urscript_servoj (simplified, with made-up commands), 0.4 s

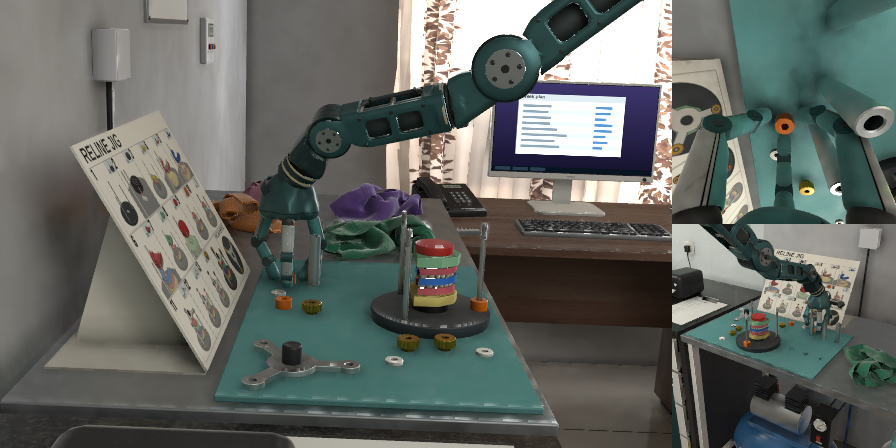R joints 11 42 33 -18 -38 -152, 631 -127 24, 0 0 -100, -88 47 0, 35, tips 0 -26 152, 22 13 153, -22 13 152. Torso joints 844. Base. Camera 536 1129 400, 2 -97 -23, -100 -3 3
servoj([0.1874, 0.7290, 0.5783, -0.3221, -0.6559, -2.6505])
rq_move(194)
set_thumb([0.000, -0.026, 0.152])
set_index([0.022, 0.013, 0.153])
set_middle([-0.022, 0.013, 0.152])
set_torso([0.844])
set_base([0.000, 0.000, 0.0000])

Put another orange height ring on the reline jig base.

servoj([0.1863, 0.7275, 0.5823, -0.3304, -0.6610, -2.6368])
rq_move(217)
set_thumb([0.000, -0.021, 0.152])
set_index([0.017, 0.010, 0.153])
set_middle([-0.018, 0.010, 0.152])
